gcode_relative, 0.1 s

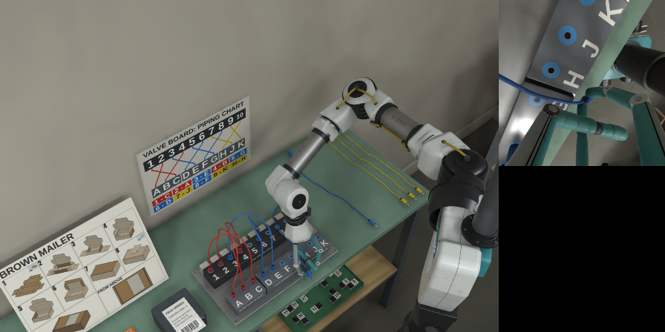R 373 -105 33, -25 17 -95, -79 54 30, 39, tips 0 54 154, 10 7 201, -11 7 201. Base. Camera 201 843 1565, 23 -63 -74, -94 -33 -2

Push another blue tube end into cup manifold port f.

G91 G1 X1.2 Y1.3 Z12.2 A-1.3 B-2.5 C0.6 S24.3
